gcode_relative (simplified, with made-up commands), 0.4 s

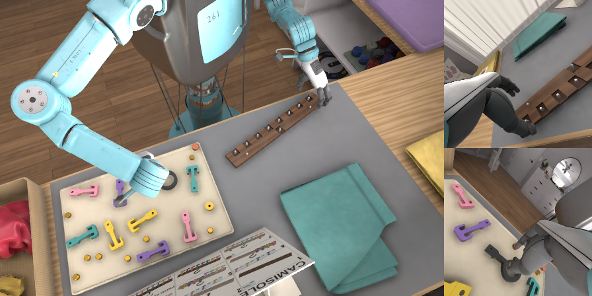R 233 -460 77, 0 0 -100, -89 46 0, 19, tips 15 23 124, 15 70 126, 6 43 74. L 433 85 57, 0 0 -100, -98 21 0, 78, tips 15 -1 124, 21 -93 126, 4 -93 125. Base. Camera 651 -587 880, -34 35 -87, 77 63 -5

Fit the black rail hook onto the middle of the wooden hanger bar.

T1 G91 G1 X0.0 Y-0.3 Z-2.7 A0.1 B0.0 C0.7 S17.4
T2 G91 G1 X0.0 Y0.0 Z0.0 A0.0 B0.0 C0.0 S78.1
